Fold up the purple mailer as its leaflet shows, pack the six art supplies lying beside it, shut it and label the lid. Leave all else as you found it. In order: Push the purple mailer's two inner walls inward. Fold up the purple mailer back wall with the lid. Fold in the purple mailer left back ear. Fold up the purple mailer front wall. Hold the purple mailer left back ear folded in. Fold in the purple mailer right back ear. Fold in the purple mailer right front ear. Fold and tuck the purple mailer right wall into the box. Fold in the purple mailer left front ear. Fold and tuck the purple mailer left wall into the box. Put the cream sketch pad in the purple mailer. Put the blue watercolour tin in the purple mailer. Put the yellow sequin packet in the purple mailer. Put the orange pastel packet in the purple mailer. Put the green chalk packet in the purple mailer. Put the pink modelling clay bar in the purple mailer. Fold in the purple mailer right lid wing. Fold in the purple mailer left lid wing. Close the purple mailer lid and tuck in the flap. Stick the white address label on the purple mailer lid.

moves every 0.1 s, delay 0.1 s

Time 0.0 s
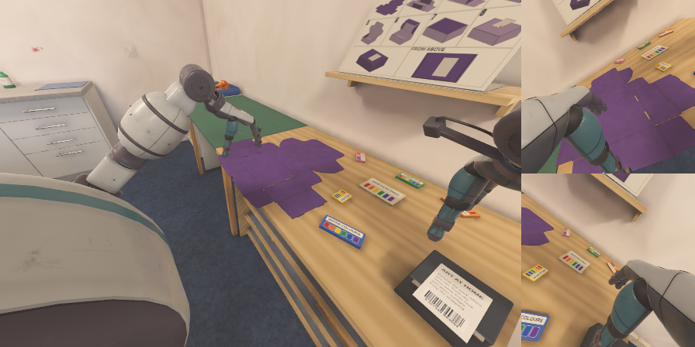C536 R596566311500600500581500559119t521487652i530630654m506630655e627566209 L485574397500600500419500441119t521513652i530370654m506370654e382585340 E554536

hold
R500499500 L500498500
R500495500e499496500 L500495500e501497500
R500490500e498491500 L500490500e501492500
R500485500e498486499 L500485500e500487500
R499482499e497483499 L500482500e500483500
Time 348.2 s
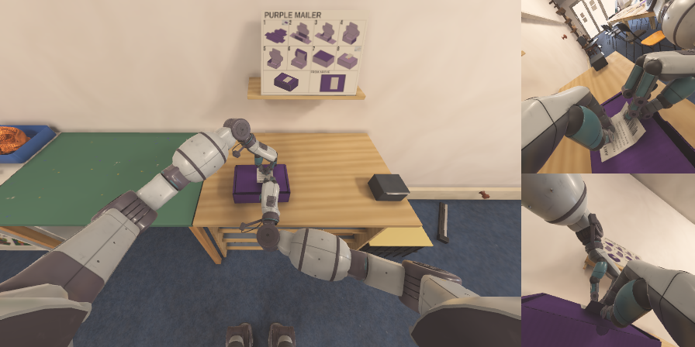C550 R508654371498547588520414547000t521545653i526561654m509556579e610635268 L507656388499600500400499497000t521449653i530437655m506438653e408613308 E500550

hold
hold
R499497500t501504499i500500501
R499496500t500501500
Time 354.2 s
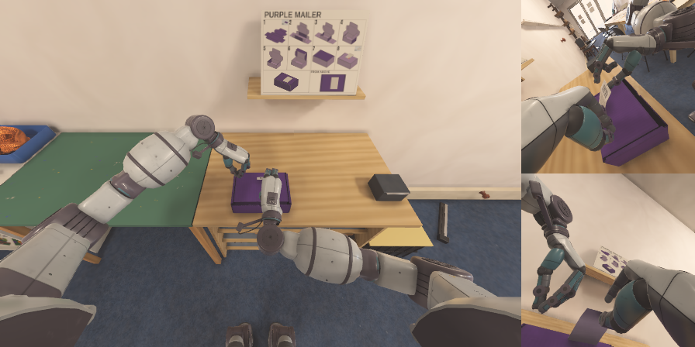C550 R509636363500547588519413546012t521533654i524577655m509555593e615631270 L477645375498600500400498499000t521449652i530436654m506438653e381608295 E500550

R500505497
R500509495
R500511493
R500510493t501500499
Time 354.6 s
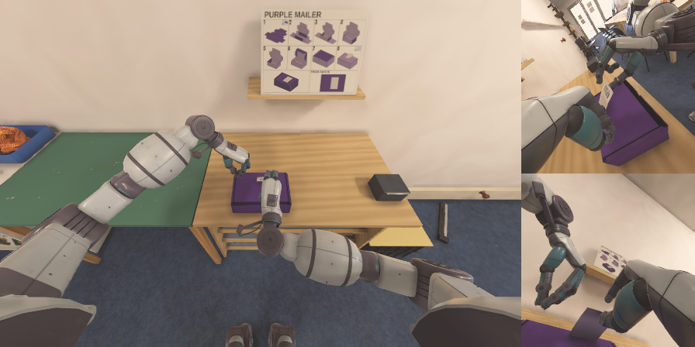C550 R509638361500547588519413546011t521534654i524577655m509555593e615632269 L477645375498600500400498499000t521449652i530436654m506438653e381608295 E500550

R500510493
R499510493
R500511493
R500511494 L503501500
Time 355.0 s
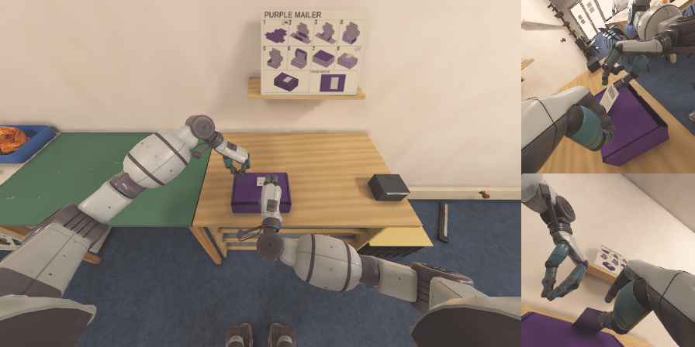C550 R509642359500547588519413546011t522534653i524577655m509555593e615633266 L477645375498600500400498499000t521449652i530436654m506438653e381608295 E500550

R500512494 L520504498500501499500
R499512495500500501500 L539507496
R499513495e499501499 L550511495500501499500
R500512497e499501500 L551512496500500499500
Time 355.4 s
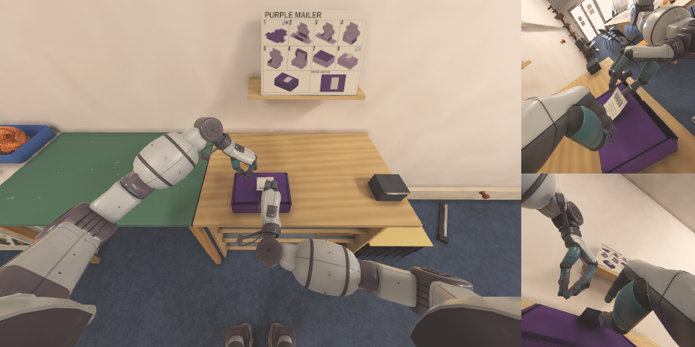C550 R509647356500547588519413546011t522534653i524577655m509555593e615634264 L488647374499600500400499500000t521449652i530436654m506438653e386610297 E500550

R500512498t499500500 L550514497
R500512497 L546516497
R500507498 L529513498
L512510499
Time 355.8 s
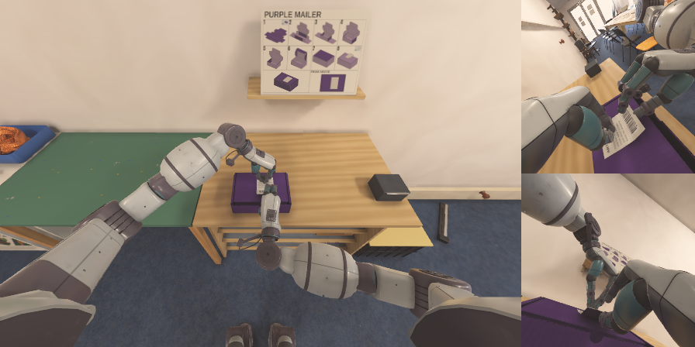C550 R508651355500547588519413546011t521534653i524577655m509555593e614635263 L506653373500600499400500500000t521449652i530436654m506438653e398615301 E500550

L500509500
L499509500
L499510500
Rt500501500 L500510500
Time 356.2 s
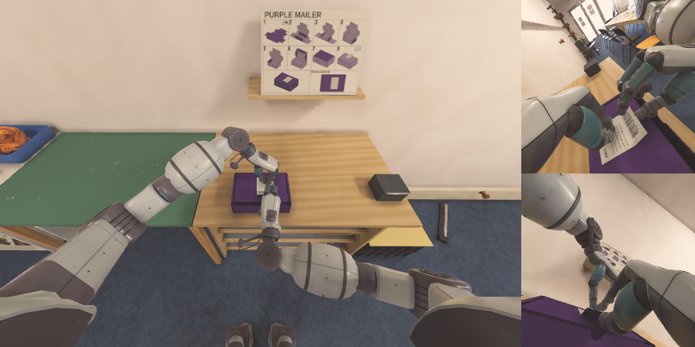C550 R509652355500547588519413546012t521533653i524577655m509555593e614635263 L508656373500600500400500499000t521449652i530436654m506438653e401617301 E500550

L500509500
hold
Rt501503500
hold
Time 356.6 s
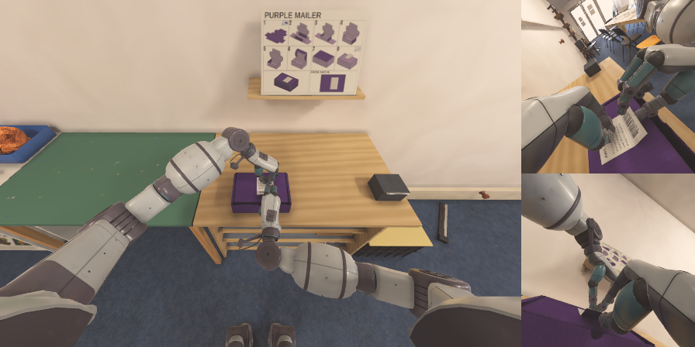C550 R509652355500547588519413546012t521533654i524577655m509555593e614635264 L508656373500600500400500499000t521449652i530437654m506438653e401617302 E500550

hold
R500498500499500500500
R500498499497499500500
R500497498496499499500
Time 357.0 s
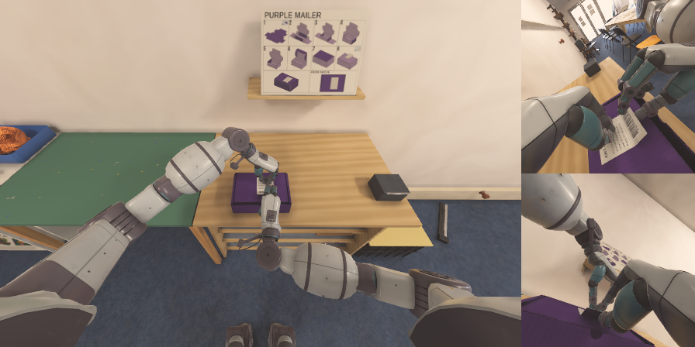C550 R508652355500548588519414547011t521534654i524577655m509555593e614635263 L508656373500600500400500499000t521449653i530437654m506438653e401617302 E500550

R500497496496499499500
R500497496496500500500t500502499
R500497495495500501500
R501498498495500500500
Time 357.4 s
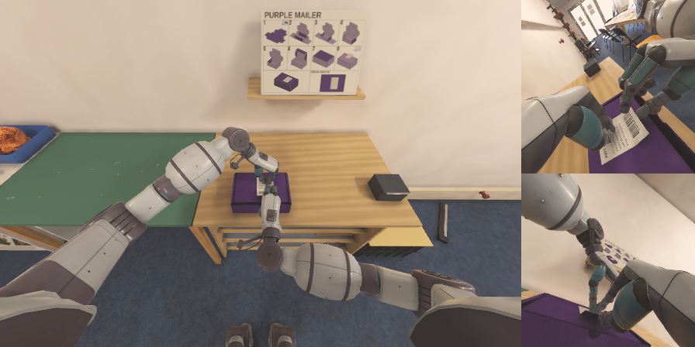C550 R508651353499552585518416552010t522535653i524577655m509555593e615634263 L508656373500600500400500499000t521449652i530437654m506438653e401617302 E500550

R501498498495500500500t500501500
R501499499495500500500t500502500
R500498498496500500500t500503500
R500498498496500500500t500503500
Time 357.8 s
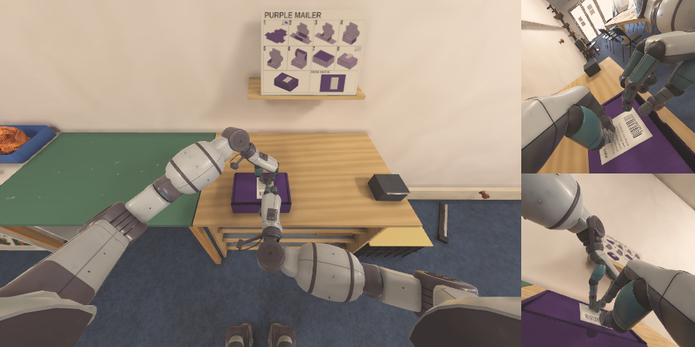C550 R508651352499559581518421558008t522537653i524577655m509555593e616634262 L508656373500600500400500499000t521449652i530437654m506438653e401617302 E500550

R501499498495500500500
R501500499496500500500
hold
hold
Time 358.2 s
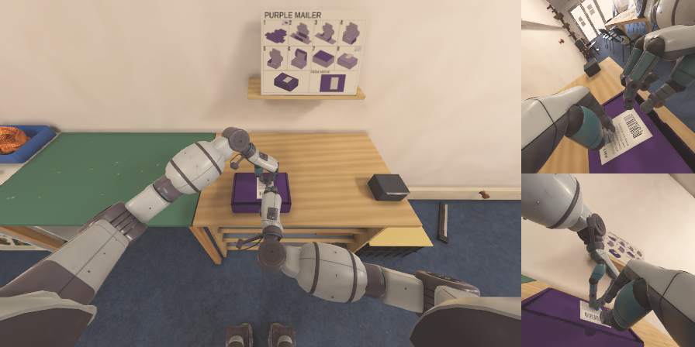C550 R509651350499562578518423562006t522539653i524577655m509555593e616634262 L508656373500600500400500499000t521449652i530437654m506438653e401617302 E500550

R500500501
hold
hold
hold
R500501502
R501501503
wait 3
